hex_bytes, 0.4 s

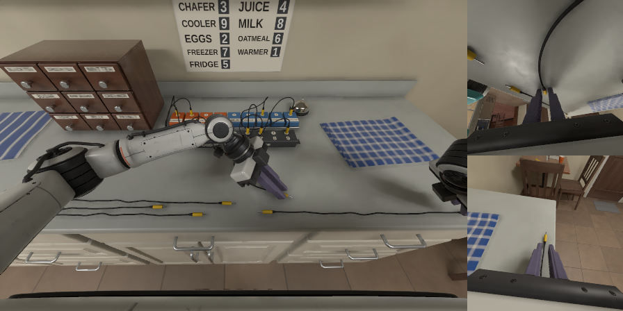R 578 401 170, 70 71 0, -1 0 -100, 17. L 137 433 228, 66 71 -25, 35 0 94, 16. Base. Head 0 50. Camera 450, 0 77 64, 100 0 0

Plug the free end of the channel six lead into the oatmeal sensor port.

800800800800800800DE8800800800800800800FFF800800800800800
